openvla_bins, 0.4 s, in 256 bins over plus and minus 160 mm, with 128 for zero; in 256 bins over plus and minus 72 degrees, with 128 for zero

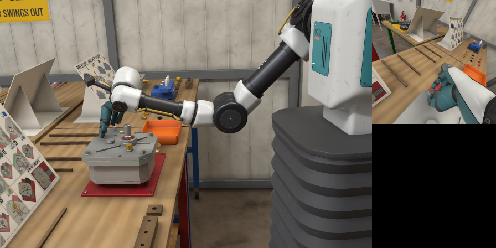R -271 25 1269, -30 93 22, -25 -30 92, 12, tips 15 28 124, 16 66 126, 6 44 74, -10 40 66, -22 39 60. Base. Camera 1442, -4 -94 -32

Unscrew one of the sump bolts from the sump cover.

128 128 127 131 177 149 30 128 128 128 128 128 128 128 128 128 128 128 128 128 128 128 128 128 128
